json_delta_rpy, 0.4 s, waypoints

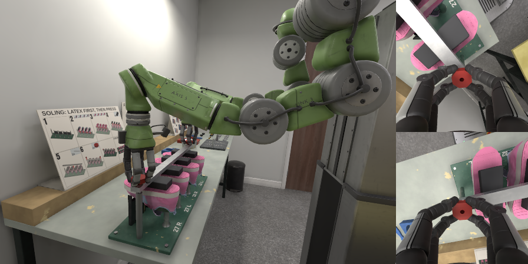R 491 -238 995, 0 0 -100, 22 98 0, 11, tips 19 -13 146, 18 14 146, -18 16 146, -18 -14 146. L 488 227 995, 0 0 -100, -78 62 0, 12, tips 20 13 146, 18 -16 146, -18 -14 146, -18 15 146. Base. Camera 224 638 1219, 24 -95 -18, -97 -25 5

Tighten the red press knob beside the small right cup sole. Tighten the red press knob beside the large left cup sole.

{"right": {"position": {"x": 0.9, "y": 0.1, "z": 1.5}, "rotation": {"roll": 0.2, "pitch": 0.0, "yaw": -50.4}, "grip": 0.00, "thumb": {"thumb_x": -1.2, "thumb_y": 20.5, "thumb_z": -10.6}, "index": {"index_x": 0.0, "index_y": -30.7, "index_z": -16.5}, "middle": {"middle_x": 0.0, "middle_y": -30.4, "middle_z": -16.3}, "ring": {"ring_x": 0.0, "ring_y": 28.8, "ring_z": -16.0}}, "left": {"position": {"x": 0.6, "y": 0.0, "z": 1.3}, "rotation": {"roll": 0.3, "pitch": 0.3, "yaw": -50.7}, "grip": 0.00, "thumb": {"thumb_x": -0.9, "thumb_y": -20.8, "thumb_z": -10.4}, "index": {"index_x": 0.0, "index_y": 31.1, "index_z": -16.1}, "middle": {"middle_x": 0.0, "middle_y": 29.1, "middle_z": -15.1}, "ring": {"ring_x": 0.0, "ring_y": -28.9, "ring_z": -16.1}}, "base": {"forward": 0.0, "left": 0.4, "turn_left": 0.0}}
